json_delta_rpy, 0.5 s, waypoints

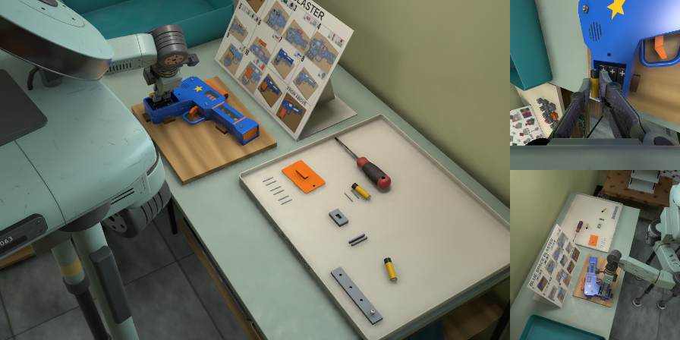R 507 375 83, 9 52 -85, -13 -84 -53, 13. Base. Camera -41 -734 1004, 43 56 -71, 78 -62 -3

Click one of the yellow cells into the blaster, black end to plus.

{"arm": {"position": {"x": -0.9, "y": -1.2, "z": -6.1}, "rotation": {"roll": 0.0, "pitch": 0.0, "yaw": -0.1}, "grip": 0.00}}
